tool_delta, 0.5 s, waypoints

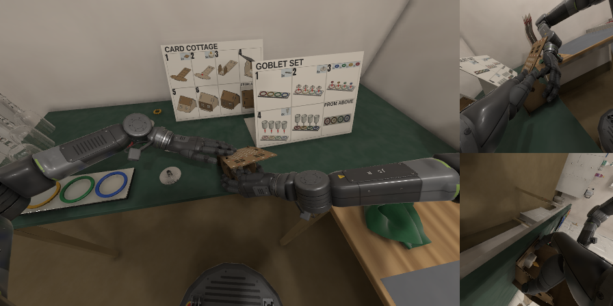R 43 444 284, -24 43 87, -89 26 -38, 92, tips 14 -4 124, 21 87 125, 4 120 123, -12 106 122, -21 39 60. L -80 423 290, 41 88 -23, -91 40 -12, 34, tips 56 -103 75, 31 -149 88, 4 -155 100, -18 -144 98, -40 -122 87. Base. Head 3 40. Camera 473, -1 77 64, 100 1 0

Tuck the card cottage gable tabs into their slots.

R506501502501501499504t500500500i507512499m500499501r500499500l500500500 L501501507497500501499t500500500i501500500m500502502r500500500l500499498 B500500500
